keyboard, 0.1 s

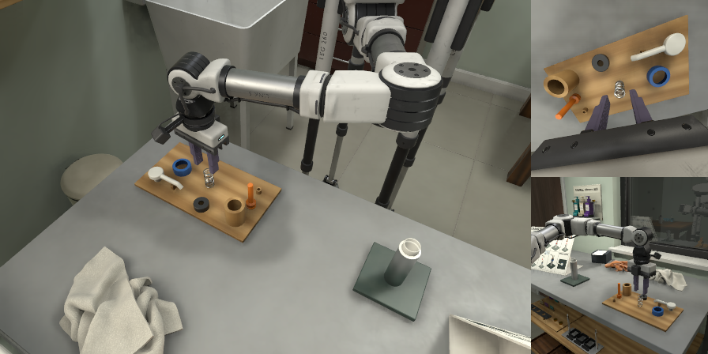R -126 592 565, 1 100 0, -81 0 59, 36. Base. Camera 678, 1 75 66, 100 -1 0

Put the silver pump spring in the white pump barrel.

-
